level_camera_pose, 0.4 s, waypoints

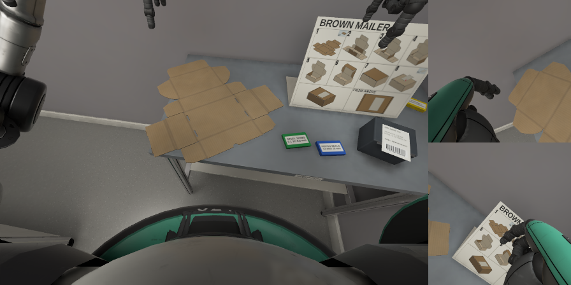R 335 167 371, 0 100 3, 10 -3 99, 54, tips 15 0 124, 16 94 125, 6 43 74, -10 40 66, -22 39 60. L -140 175 466, 0 100 0, 0 0 -100, 96, tips 15 12 123, 23 -106 124, 6 -106 125, -10 -40 66, -21 -39 60. Base. Head 0 57. Camera 514, 0 87 50, 100 0 0
R584542343500600503510497599054t500500500i500500500m500500500r500500500l500500500 L465544367500600500500500400096t500500500i500500500m500500500r500500500l500500500 B500500500 E500500

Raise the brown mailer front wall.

R598554341499600500514500599054
